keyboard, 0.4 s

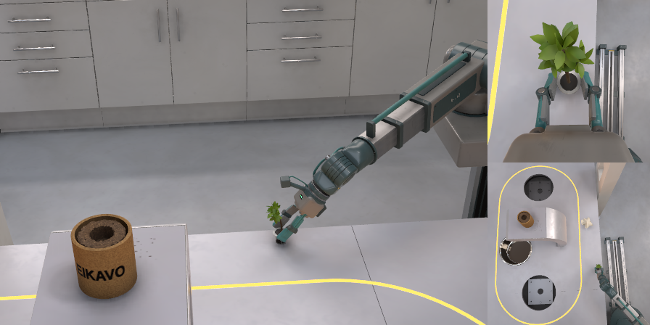R 90 1187 1555, -64 76 -11, -17 0 99, 41. Base. Camera 1227, 0 53 85, 100 1 0

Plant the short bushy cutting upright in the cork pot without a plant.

> a6 r79 s24 q2 x9
